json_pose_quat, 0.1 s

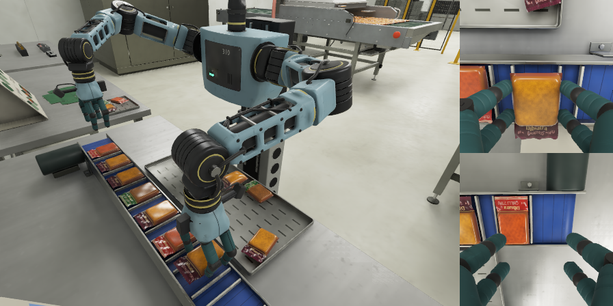R 526 -152 1013, 0 0 -100, 1 -100 0, 63, tips 19 -40 131, 19 40 131, -19 40 131, -19 -39 131. L 523 461 959, 0 -1 -100, 0 100 -1, 47, tips 19 32 131, 19 -32 131, -19 -32 131, -19 32 131. Base. Camera 695 732 1388, -54 -65 -54, -77 64 1
{"right": {"position": [0.526, -0.152, 1.013], "rotation": [0.000, -1.000, -0.004, 0.000], "gripper": 0.063, "thumb": [0.019, -0.040, 0.131], "index": [0.019, 0.040, 0.131], "middle": [-0.019, 0.040, 0.131], "ring": [-0.019, -0.039, 0.131]}, "left": {"position": [0.523, 0.461, 0.959], "rotation": [0.002, 0.002, -1.000, 0.003], "gripper": 0.047, "thumb": [0.019, 0.032, 0.131], "index": [0.019, -0.032, 0.131], "middle": [-0.019, -0.032, 0.131], "ring": [-0.019, 0.032, 0.131]}, "base": [0.000, 0.000, 0.000]}

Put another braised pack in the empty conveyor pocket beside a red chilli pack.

{"right": {"gripper": 0.064, "index": [0.019, 0.041, 0.131], "middle": [-0.019, 0.041, 0.131], "ring": [-0.019, -0.041, 0.131]}, "left": {"position": [0.523, 0.461, 0.941], "rotation": [0.002, -0.003, -1.000, 0.003], "gripper": 0.033, "thumb": [0.019, 0.022, 0.129], "index": [0.019, -0.015, 0.127], "middle": [-0.019, -0.016, 0.127], "ring": [-0.019, 0.015, 0.127]}}
